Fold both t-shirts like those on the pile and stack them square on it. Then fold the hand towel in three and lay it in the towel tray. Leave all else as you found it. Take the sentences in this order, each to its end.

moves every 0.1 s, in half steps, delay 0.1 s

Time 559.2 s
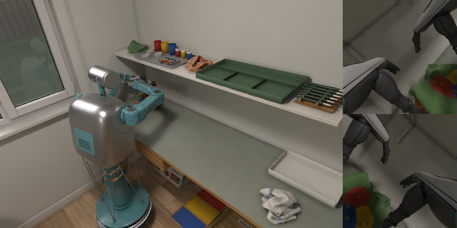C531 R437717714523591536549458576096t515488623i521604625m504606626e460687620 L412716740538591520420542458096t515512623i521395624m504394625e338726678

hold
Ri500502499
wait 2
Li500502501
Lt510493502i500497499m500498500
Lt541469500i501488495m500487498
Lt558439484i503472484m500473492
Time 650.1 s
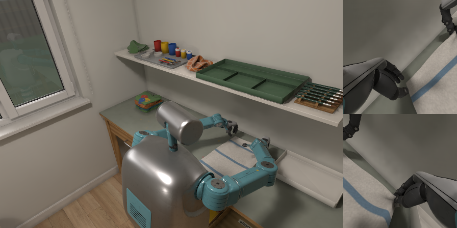C531 R629753540525593529562462569000t514543624i522548625m505549625e590701439 L586749579516598513422521441024t515472624i521434625m504434625e488712545

hold
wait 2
R498500498 B501500500
R493500495 B504500500
R490500490 B507500500
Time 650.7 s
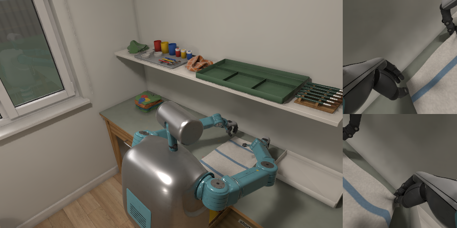C531 R629753540525593529562462569000t514543624i522548625m505549625e591701439 L586749579516598512422521441024t515472624i521434625m504434625e488712545

R484502487 B510500500
R483502484 B512500500
R483500484 B512500500
R485500485 B511500500
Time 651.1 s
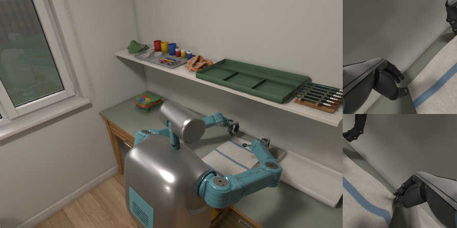C531 R629753540525592529561462569000t514543624i522548625m505549625e596702438 L589749582517598512422521441024t515472624i521434625m504434625e491712548

R486500487 B508500500
B504500500
R496500497
hold
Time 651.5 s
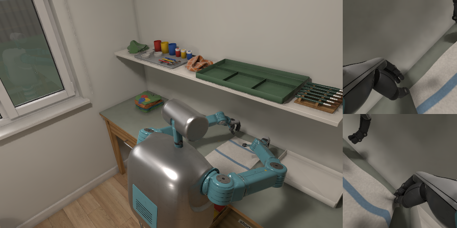C531 R629753541525592529562462569000t514543624i522548625m505549625e600702438 L592749584516598512422521441024t515472624i521434625m504434625e494712551

hold
hold
L500508498498500502500t500501500i500499500m500499500
L501518496495498505500t500502500i500498500m500498500
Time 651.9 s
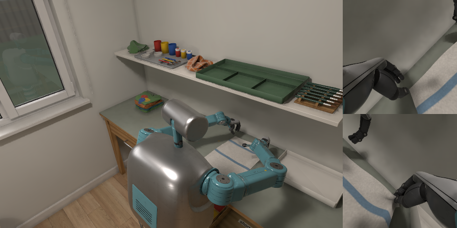C531 R629753540525593529562462569000t514543624i522548625m505549625e600702438 L592749584516598512422521441024t515472624i521434625m504434625e494712550

L503526496494498509500
L503528494494498511500
L500528498494498509500
L500524500495498507500
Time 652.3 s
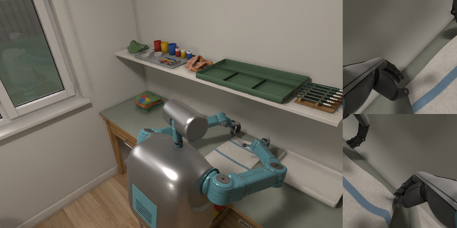C531 R629753540525593529562462569000t514543624i522548625m505549625e600702438 L592754583511599509422514439027t515474624i521432625m504432625e497711548

L500522502495500505500
L502520498497500504500
L502516500497500504500
L502510500
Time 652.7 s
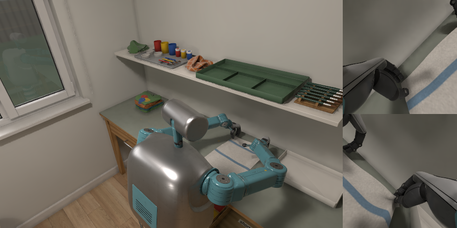C531 R629753540525593529562462569000t514543624i522548625m505549625e600702438 L592758583507600505422509438027t515474624i521432625m504432625e500711546

hold
L500502500
hold
hold
hold
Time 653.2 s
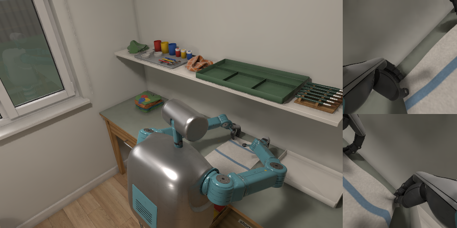C531 R629753540525593529562462569000t514543624i522548625m505549625e600702438 L592760583506600504422507438027t515474624i521432625m504432625e501711545

L500504500
L500510500
L500514500
L500512500
L500512500t501500500
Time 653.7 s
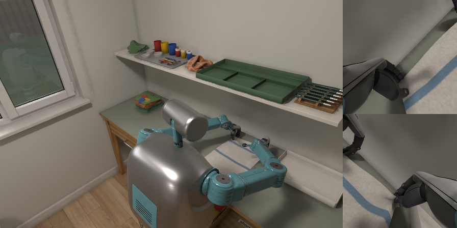C531 R629753540525593529562462569000t514543624i522548625m505549625e600702438 L592761583506600505422507438028t514475624i521432625m504432625e501711545

hold
hold
L500510500
Lt502500501
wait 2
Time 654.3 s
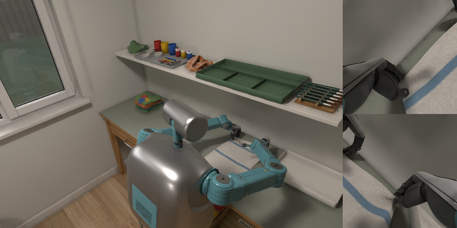C531 R629753540525593529562462569000t514543624i522548625m505549625e600702438 L593761583506600504422507438028t514475624i521432625m504432625e502711544

L498510500
hold
Lt503500500
Lt502498500i500502500m500502500
Lt501493498i500503499m500502499
L498510498t502485496i500508498m500504498
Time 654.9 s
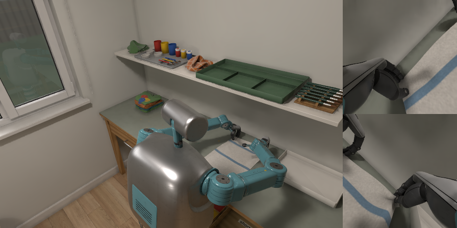C531 R629752540525592529562462569000t514543624i522548625m505549625e600702438 L592761583506600504422507438027t515474625i521432625m504432625e501711545

L498508498t503474491i499515495m500508497
L498506500t504467485i499520492m501511496
L496504499t504473486i499518492m501510496
L496504497t504475487i500518493m500508498
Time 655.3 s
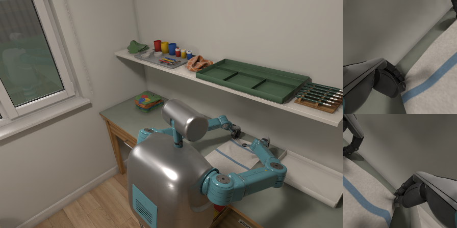C531 R629753540525593529562462569000t514543624i522548625m505549625e600702438 L592762583506600504422507438002t516458620i520442622m504440622e501712545

L496506497t504474486i500519492
L498506498t504473486i499520491m500509497
L498508498t503472485i498522491m501509497
L496508497i499523490m501510496
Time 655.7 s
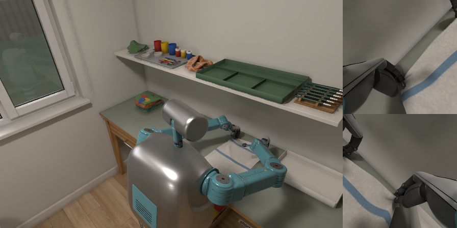C531 R629752540525592529562462569000t514543624i522548625m505549625e600702438 L592762582506600505422508438000t517456620i521441623m504442623e500712545

Lt504472484
L494510499t505471484i501525489m500511496
Lt504471483
Lt504470483m501511495
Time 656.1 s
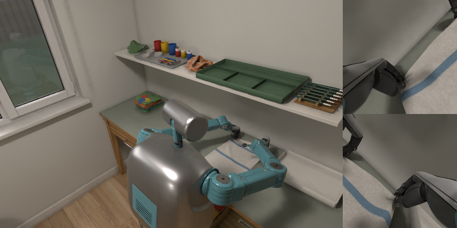C531 R629753540525593529562462569000t514543624i522548625m505549625e600702438 L592762582507600505422508438000t516456621i520441624m504443623e499713545

Lt504469482i499526488m501510495
Lm501510495
Lm501511495
Li498527487
Lt503469482
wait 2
R497494495 L497502495500500500500t503468481
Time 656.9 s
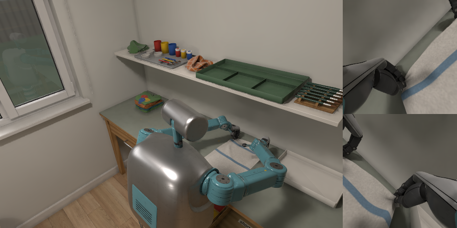C531 R629753540525593529562462569000t514543624i522548625m505549625e600702438 L591762582507600505422508438000t518456622i522442625m505445624e499713546

R491486492500502498500 L493492493502500498500
R484478487 L489476494505502495500m500511494
R481474484502502498500 L487462491508502491500
R481472482502502498500 L485456493508502489500i497527486
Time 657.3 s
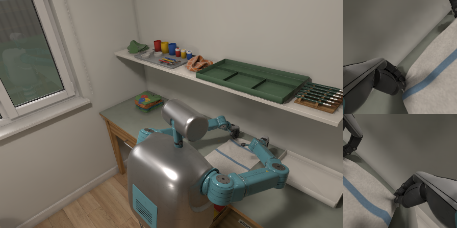C531 R627749538526592529562461568000t514543624i522548625m505549625e601701436 L590758581509599508422512439000t518456622i522442625m505446624e496715548

R479474484500502498500 L485460491508502489500
R478476486500504498500 L483468491508502489500
R478478486502504498500 L484470489508500489500t503468481
R478480486502504498500 L480474486508500489500
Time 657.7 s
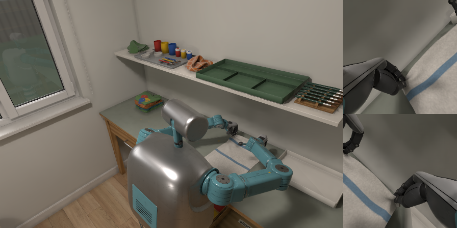C531 R622744535528591530563459566000t514543624i522548625m505549625e603700432 L587750579518597514422522441000t518456622i522442625m505447623e488717552

R479484484503504496500 L478474486508500489500i497528486
R482488486e504494493 L480480490508500491500
R486492489500502498500e503492494 L487486493505500493500t503468481
R493496495500502500500 L493494495m500510495
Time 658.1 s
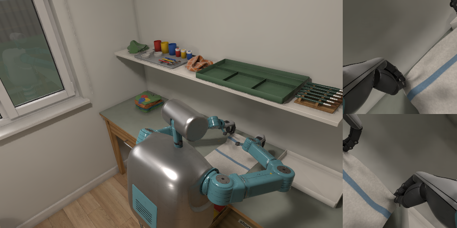C531 R618740532531590531563456564000t514543624i522548625m505549625e604699429 L583745577525595520424532443000t518455622i521441625m504447623e481720554

L496500497500500498500
hold
R498500500 Lt504467480
Li498529485
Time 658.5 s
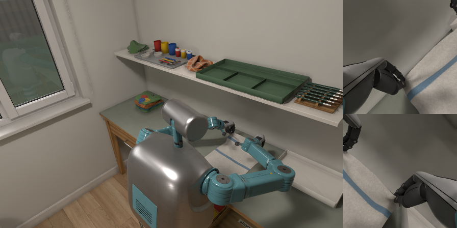C531 R617740531531590531563456564000t514543624i522548625m505549625e604699429 L582745576526594520425533443000t517455622i521441626m503450622e479720554

hold
hold
B493500500
B479501500
B464502500
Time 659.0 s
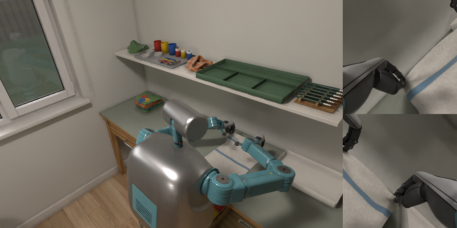C531 R617740531531590531563457564000t514543624i522548625m505549625e603699428 L582745576526594520425533443000t517455622i521441626m503450622e478720553

L496494497 B454503500
B450503499
B454503499
B464502500
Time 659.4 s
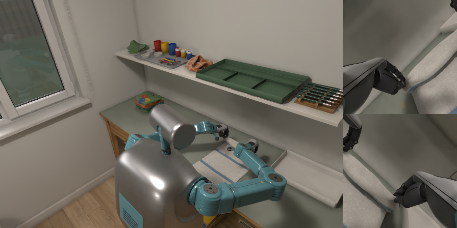C531 R602740519531590531563456564000t514543624i522548625m505549625e589699416 L567745564526594520425533443000t517455622i522441626m503450622e464720541

B479501500
hold
hold
hold
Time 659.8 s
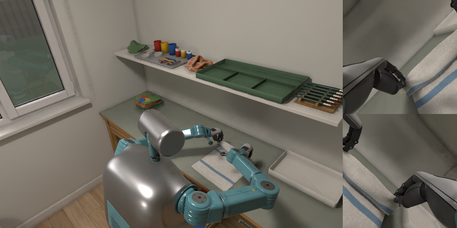C531 R593740511531590531563456564000t514543624i522548625m505549625e580699409 L559744557526594520425533443000t517455622i522441626m503450622e456720535

hold
hold
hold
hold
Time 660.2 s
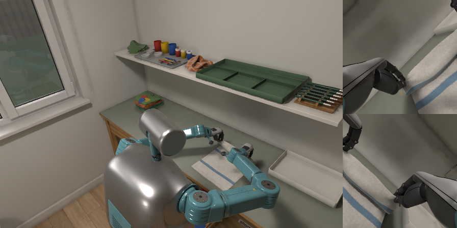C531 R594740512531590531564456564000t514543624i522548625m505549625e581699410 L560745557526594520425533443000t517455622i522441626m503450622e457720535

hold
hold
hold
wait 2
R493504493 L495502495502500498500
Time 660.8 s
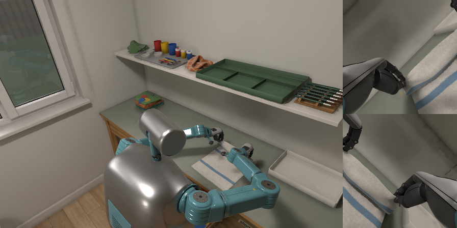C531 R594740512531590531564457564000t514543624i522548625m505549625e581699410 L560745557526594520425533443000t517455622i522441626m503450622e456720535

R485510485502500498500 L490504490503500494500
R478518479503500496500 L481510484506500491500
R474524479505502497500 L477514483508500489500
R474528479505502497500 L475518483508500489500
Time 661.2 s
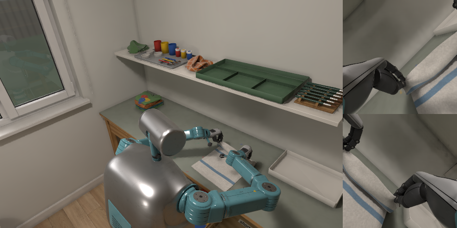C531 R591742509532589532563455563000t514543624i522548625m505549625e581701408 L558746556529593522426537444000t517455622i522441626m503450622e453723535

R478526479503500494500 L477520483508502489500
R479526482503500494500 L478524486506500489500
R479528484503500496500 L480526486506500491500
R483530484505500497500e497516493 L482526488505500493500
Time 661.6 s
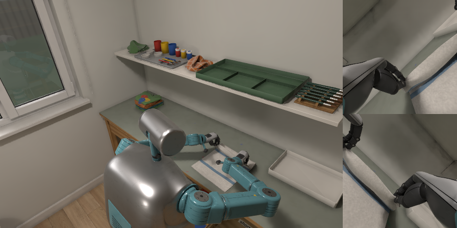C531 R586747505535587535561451562000t514543624i522548625m505549625e580706405 L553750552537589528429546446000t517455622i522441626m503450622e445729533

R486530487505500497500 L482524488505500493500
R489524492503500496500 L485520491505500495500
R491518494 L489516494503500494500
R495510495
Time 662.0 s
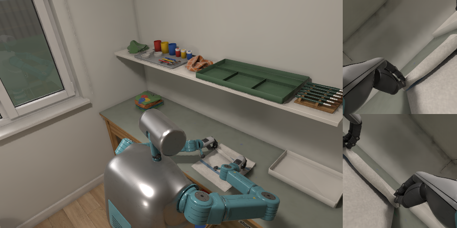C531 R584753503536585537560448560000t514543624i522548625m505549625e579710403 L550754550541586531432551448000t517454622i522441626m503450622e440733531

L498504500
R500500500
hold
hold
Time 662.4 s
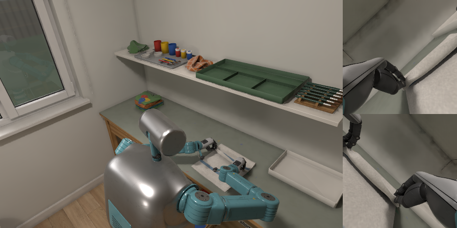C531 R583754502537585537560448560000t514543624i522548625m505549625e579710403 L549756550543585531432553449000t517454622i522441626m503450622e439734530

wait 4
R498504498 L502504500
R496508497 L502508500500500502500
R495512495 L498512498499500504500
R493514495500502502500 L494512497499500504500
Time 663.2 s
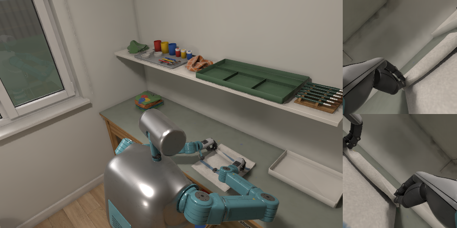C531 R582755502537585537560448560000t514543624i522548625m505549625e579711403 L549757550542585531432552449000t517454622i522441626m503450622e439735530

R493514495 L495512495
R495510495497500504500t507538478i495473484 L495508495497500504500t503468481i498529486
R495506495493500507500t505529485i496480489m500491494 L495504495495500507500t502477488i498523490m501504499
R495500495490500510500t503513495i498493496m499498498 L496498497491500513500t499495498i499511496m501497501
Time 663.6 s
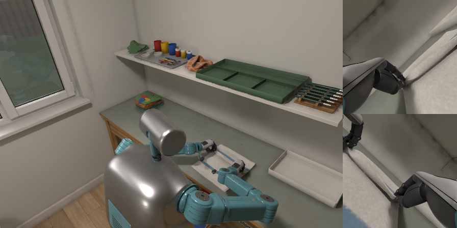C531 R581758500535587536561450561000t514543624i522549625m505549625e578712403 L548759549539587530431550448000t517454622i521441626m503450622e439735529

R494496497487500512500t501494500i500510501m499509500 L495496495489500514500t498511502i500499499m500489503e513478515
R495496495487500514500t501498501i499504500m500504500 L493498493489500516500t498510502i500502499m501492502
R493496496485500515500t502491501i499507499m501508500 L493498493488500518500t497516502i500496500m501488502
R493498495485500515500t501494501i499504499m501504500 L494498491486500518500t499507501i500498500m501496501
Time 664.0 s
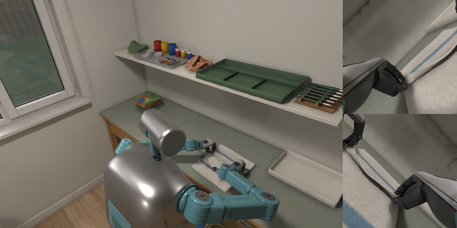C531 R579758499527592528566461565001t514539624i522556626m504555625e579710403 L546759547530593523426538444007t516463624i521442625m504441625e441731532

R493498495485500513500t501490500i499510499m500508500 L492498490487500516500t500507500i500493500m500493500
R493500493487500514500t500497500i500503500m500502500e505480505 L489498492489500516500t500501500i500497500m500499500
R493498493487500512500t500495500i500505501m500506501 L490498490489500514500t500506500i500493500m500494500
R492498490490500510500t500498500i500502501m500503500 L489496486489500512500t500502500i500497500m500498500
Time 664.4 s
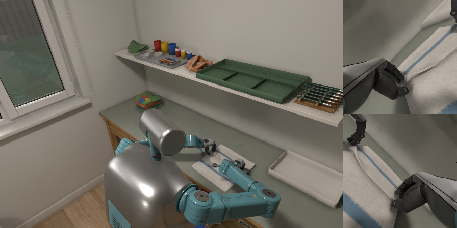C531 R577758498517597518569475568016t515531625i521563625m504561625e580706405 L544758545518597515422524442021t515471624i521436625m504435625e444728534

R488496489490500510500t500492500i500507500m500508500 L483496482492500511500t500505500i500494500m500495500
R486496487490500510500t500498500i500501500m500502500 L480496480494500511500t500502500i500498500m500499500
R484494489490500508500t500494500i500505500m500506500 L479494482494500511500t500504500i500497500m500497500
R484492489493500507500 L481490482492500509500
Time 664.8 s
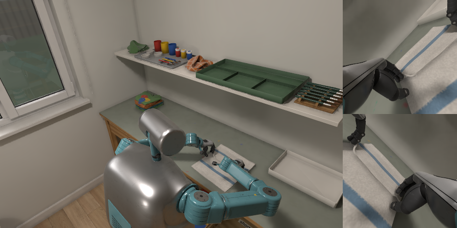C531 R575757495510599511570485570026t515526625i521567625m504568625e581704405 L540758541511599509421514441030t515475624i521430625m504431625e444727534

R484480489m500503500 L483480484
R484468487 L483470484
R486464487 L484466487
R490472490 L487470491
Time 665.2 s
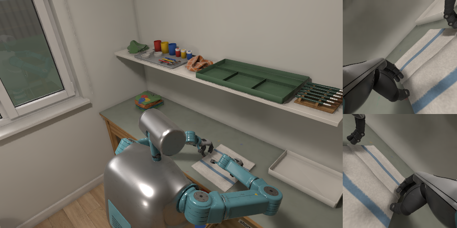C531 R571752492508599508570488570034t515522625i521571625m504571625e581702404 L536753537508599507420510440034t515478624i521429625m504429625e443726535

R495484495 L493482496
hold
hold
hold
R488500489498500502500t500501500e502494498 L488500487500500502500t500499500
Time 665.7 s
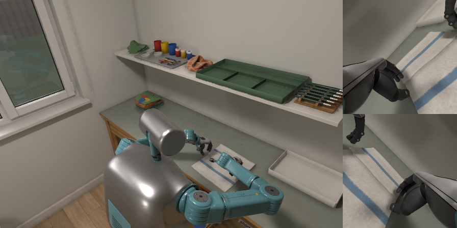C531 R570749491508599508570488570034t515522625i521571625m504571625e582700404 L535750537508599506420510440034t515478624i521429625m504429625e443725536

R474502477497502504500t500502500i500499500e503496496 L474500475t500498500i500502500m500502500
R462502466497504504500m500498500e501502494 L460502466497500504500t501495500e475500505
R459504461495506505500t500502500i500497500m500497500e499506496 L454502464495500503500t500498500m500502500
R462502464495506505500t500505499m500499499e500504498 L456502467495502505500t500496500i500502500
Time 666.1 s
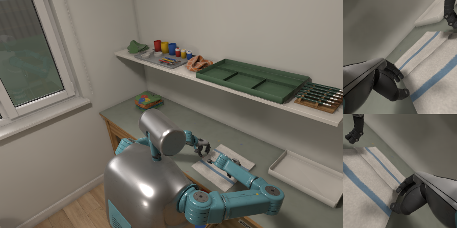C531 R565750487506600507572491569032t515524625i521570625m504571625e582700403 L530750532507600506420509440030t515475624i521430625m504430625e440725537

R467502469495504505500t500501500m500499500 L461504470t500501500i500501500m500501500
R472506474495502503500 L469506473497500504500t500501500
R476512479 L476510477497500504500t500501500
R479524482498500502500m500499500 L481522482
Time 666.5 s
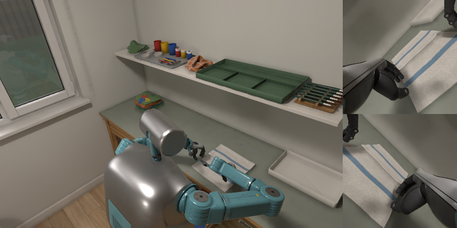C531 R558750480503600504574495567027t515526624i521568625m504569625e582701402 L521750526504600503420506441028t515474624i521432625m504431625e435726537

R483532484 L485530485
R488530487498500502500 L488530489500500502500
R491524492 L493524495
R494516497 L496514497
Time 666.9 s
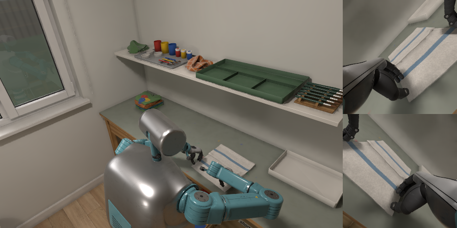C531 R554756476503600502574497567027t515525625i521568625m504568625e581705402 L518756522503600503420504441028t515474624i521432625m504432625e432729535

hold
L500500500
hold
hold
R502506500 L500510502
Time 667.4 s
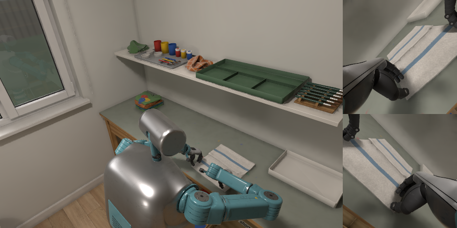C531 R553758476502600502574497567027t515525625i521568625m504568625e581706402 L517758522503600502420504441028t515474624i521432625m504432625e431729535

R506520503 L500524502
R506524503 L500528502
R502516500 L500520500
R500510500 L500512500
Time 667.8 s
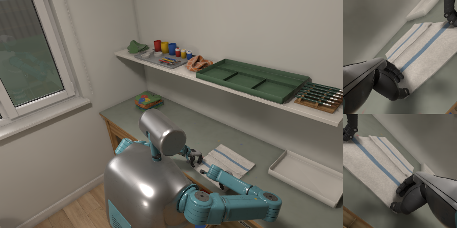C531 R554761476502600502574497567028t515525625i521568625m504568625e581708401 L517761522503600502420503441028t515475624i521432625m504432625e430730534

Rt500501500
L500508500
R502508500
Ri501500500
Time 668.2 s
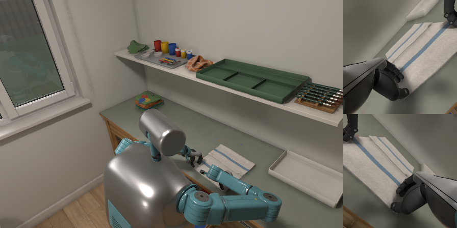C531 R554761477502600502574497567028t515525624i521568625m504568625e580708401 L517761522503600502420504441028t515475624i521432625m504432625e430730534

Li500501500
hold
Lt501499500
hold
Rt500504500i500498500m500498500 Lt501497500i500502500m500503500
R502506500t501509498i499495499 Lt501490498i499506499m500503499
R504506503t502519495i499488497m500494498 L502506502t502479494i499513496m500507497
R506506503t503531488i499481493m500490496 L503506505t504466487i499521493m500511496
R504504503t504532485i499479491m500488495 L503504505t504467484i499521491m500512496
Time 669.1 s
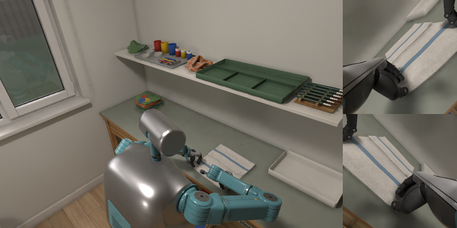C531 R554761477502600502574497567016t516533623i521562624m504565625e580708401 L517762522503600502420503441015t515467623i521438624m504435624e430731534

R502502500t503525487i499482492m500490497 L504502503t503474486i499518492m500510497
R504504503t503525487 L504504503t504474486i500519492
Rt504527485i501479491m501494498 L504504503t505473486i503520492m501507498
R504506503t505528485i502478491m501493498 L503506505t506472485i503521491m501508497
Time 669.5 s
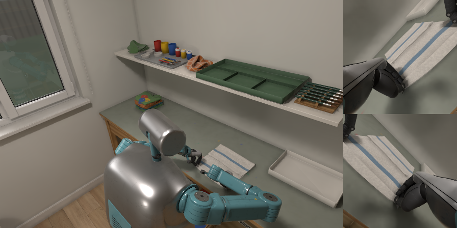C531 R555762477502600502574497567000t515543620i517558623m504556622e580708401 L518762523503600502420504441000t514458620i516443623m504443622e430731534

R506506503i503477490 Lt506471484i503522490m501509497
R506506503t505529484i501476489m500492497 L506506503t504470483i500523489m500510496
R505506505t505530484m500492497 Lt503469483
Ri500476489 L506508503i499523489
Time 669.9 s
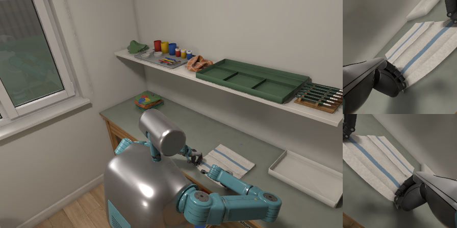C531 R556762478502600502574497567000t515543621i520557624m505554622e580708401 L518762523503600503420504441000t517458621i521443624m504446622e430731534

Rt505531483m500492496 Li499524489
Ri499475488m500491496 L504506503t504468482m501508496
Rt505532482 Lm501509496
Rm501491496 Li498525488
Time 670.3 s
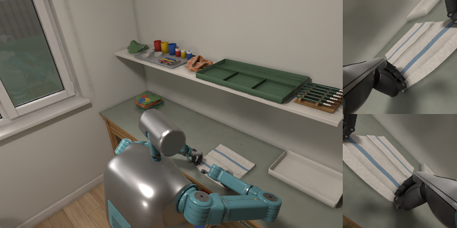C531 R556762478503600502574497567000t516543621i521556624m504554623e580708401 L519762524503600503420504441000t517459622i521444624m504447622e431730534

Ri498475487m501490495 Lt503467482
Rt505533481 Lt503466481
Li498525487m501508496
hold
Lt504465480
R506500503 L504500503m501509496
R509486506 L509488506498500502500i498526487
R512474511 L515474509
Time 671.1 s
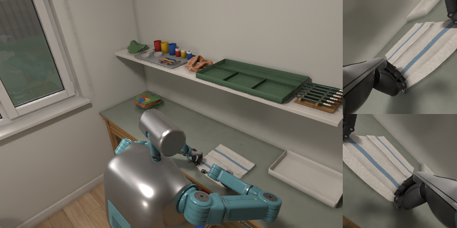C531 R556761478502600502574497567000t516543622i521556625m505554623e581708401 L519761524503600503420504441000t517458622i521444625m504448623e431730534

R510468510i498474487 L512466511i498527486m501509495
R508466510 L509464508t504464479
R510466510 L509466506
R511474508i498474486m500489495 L509474504m501510495
